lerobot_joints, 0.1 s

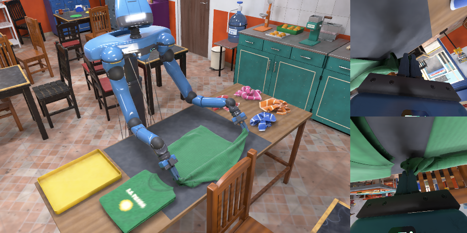R joints 8 31 77 9 -66 -13, 755 -279 868, 67 5 -74, -7 100 0, 5. L joints 17 29 75 19 -58 -69, 754 357 870, 77 -5 -64, 50 67 55, 7. Torso joints 605. Base. Camera 1566 -929 1981, -65 52 -56, 65 76 -3
{"right_j1.pos": 8.0, "right_j2.pos": 30.6, "right_j3.pos": 76.7, "right_j4.pos": 8.8, "right_j5.pos": -65.9, "right_j6.pos": -12.7, "right_grip.pos": 5, "left_j1.pos": 16.9, "left_j2.pos": 29.0, "left_j3.pos": 75.5, "left_j4.pos": 18.6, "left_j5.pos": -57.6, "left_j6.pos": -69.0, "left_grip.pos": 7, "t1.pos": 605.0, "forward.pos": 0.0, "left.pos": 0.0, "turn_left.pos": 0.0}

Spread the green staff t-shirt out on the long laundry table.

{"right_j1.pos": 8.0, "right_j2.pos": 30.9, "right_j3.pos": 76.3, "right_j4.pos": 8.7, "right_j5.pos": -67.8, "right_j6.pos": -12.5, "right_grip.pos": 4, "left_j1.pos": 16.9, "left_j2.pos": 29.1, "left_j3.pos": 75.8, "left_j4.pos": 17.8, "left_j5.pos": -59.5, "left_j6.pos": -67.7, "left_grip.pos": 7, "t1.pos": 605.0, "forward.pos": -0.1, "left.pos": 0.0, "turn_left.pos": 0.0}
